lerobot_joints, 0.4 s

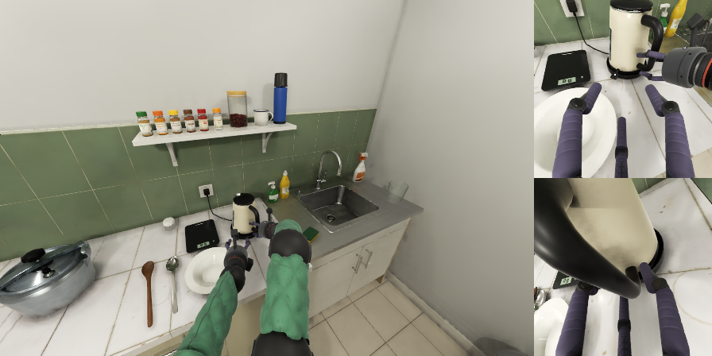R joints 77 -12 53 73 92 39 54, 318 -761 90, 77 -42 -48, -48 -88 0, 57. L joints -71 34 61 38 96 -10 111, 306 -563 163, 39 -82 -43, -69 -56 45, 71. Torso joints 179. Camera 4 -92 769, 31 -83 -46, -94 -35 0
{"right_j1.pos": 77.1, "right_j2.pos": -11.6, "right_j3.pos": 52.8, "right_j4.pos": 73.1, "right_j5.pos": 91.5, "right_j6.pos": 38.5, "right_j7.pos": 54.5, "right_grip.pos": 56, "left_j1.pos": -71.4, "left_j2.pos": 33.7, "left_j3.pos": 60.7, "left_j4.pos": 38.0, "left_j5.pos": 96.2, "left_j6.pos": -9.7, "left_j7.pos": 111.2, "left_grip.pos": 70, "t1.pos": 178.8}

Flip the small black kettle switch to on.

{"right_j1.pos": 79.0, "right_j2.pos": -15.7, "right_j3.pos": 53.0, "right_j4.pos": 76.8, "right_j5.pos": 90.4, "right_j6.pos": 40.1, "right_j7.pos": 54.8, "right_grip.pos": 65, "left_j1.pos": -65.2, "left_j2.pos": 26.0, "left_j3.pos": 50.2, "left_j4.pos": 59.3, "left_j5.pos": 99.6, "left_j6.pos": -4.7, "left_j7.pos": 103.4, "left_grip.pos": 70, "t1.pos": 178.8}
